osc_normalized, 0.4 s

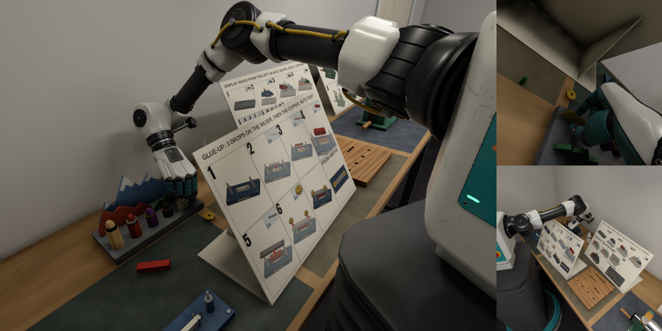R 322 -486 919, 7 12 -99, -38 92 9, 4, tips 15 33 124, 16 61 126, 6 44 68, -10 42 61, -22 40 55. Base. Camera 357 85 1345, -29 -80 -52, -93 36 -4

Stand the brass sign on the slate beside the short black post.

[-0.001, -0.001, 0.088, 0.000, 0.000, 0.000, 0.92, 0.000, 0.000, 0.000, 0.000, 0.000, 0.000, 0.000, -0.005, 0.018, 0.001, -0.007, 0.025, 0.002, -0.001, 0.018, 0.000, 0.000, 0.000]
